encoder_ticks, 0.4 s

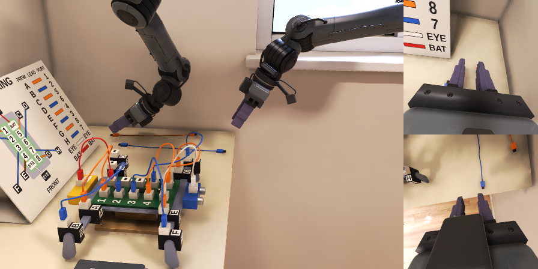R joints 50 19 -87 90 -49 -21 51, 378 87 122, 0 50 -87, 100 0 0, 31. L joints 55 20 -111 38 -72 -47 34, 477 474 47, 5 82 -57, 100 -6 0, 27. Torso joints 610. Base. Camera -651 66 504, 92 11 -38, 12 -99 0
2620,2261,1060,3070,1495,1804,2631,31,2676,2277,786,2485,1231,1509,2435,27,610,0,0,2048

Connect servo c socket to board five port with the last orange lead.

2615,2258,1056,3060,1504,1805,2621,31,2626,2152,791,2210,1345,1518,2267,27,610,0,0,2048
